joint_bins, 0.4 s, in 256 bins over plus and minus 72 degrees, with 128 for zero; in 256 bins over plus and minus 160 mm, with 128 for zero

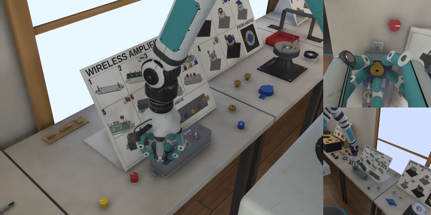R joints -6 32 123 0 24 56, 483 47 867, 0 0 -100, 65 -76 0, 35, tips 0 -25 147, 24 -8 146, 15 21 146, -15 20 147, -25 -8 146. Torso joints 728. Base. Camera 14 549 1505, 55 -60 -58, -73 -68 0

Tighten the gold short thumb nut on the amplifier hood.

128 128 128 128 128 47 56 128 128 128 128 128 128 128 128 128 128 128 128 128 128 128 128 128 128 128
